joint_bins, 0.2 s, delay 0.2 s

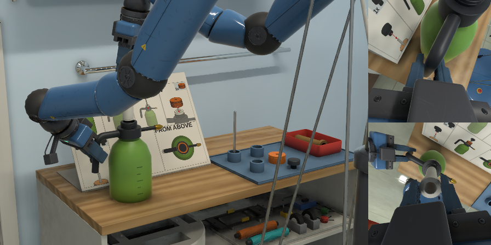R joints -32 40 78 0 -106 0, 592 107 339, 17 11 -98, 53 -85 0, 38. L joints 15 28 49 45 -83 -104, 602 192 129, 15 -69 -71, -98 -18 -3, 21. Torso joints 830. Base. Camera -645 895 594, 76 -60 -26, -62 -78 -1

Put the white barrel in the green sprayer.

128 128 128 128 128 128 0 128 128 128 128 128 128 1 128 128 128 128
